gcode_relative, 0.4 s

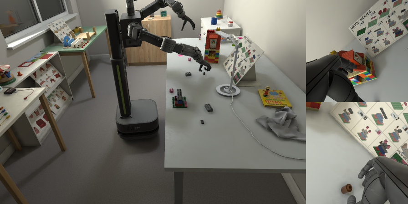R 619 -278 771, 0 0 -100, 99 -15 0, 25, tips 13 13 91, 13 63 92, 5 36 62, -8 34 55, -18 33 50. L 516 -58 1071, 0 0 -100, -100 0 0, 81, tips 13 10 103, 18 -89 104, 3 -90 105, -11 -90 102, -24 -88 86. Base. Camera 104 -1810 1527, 4 84 -55, 99 -8 -6

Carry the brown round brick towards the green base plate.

T1 G91 G1 X0.0 Y1.5 Z-17.4 A0.0 B0.0 C0.0 S19.0
T1 M100 (thumb) 0.0 1.4 -0.4
T1 M100 (index) 0.6 -2.2 -0.1
T1 M100 (ring) 0.0 -1.0 -0.1
T1 M100 (little) -0.1 -1.0 -0.1
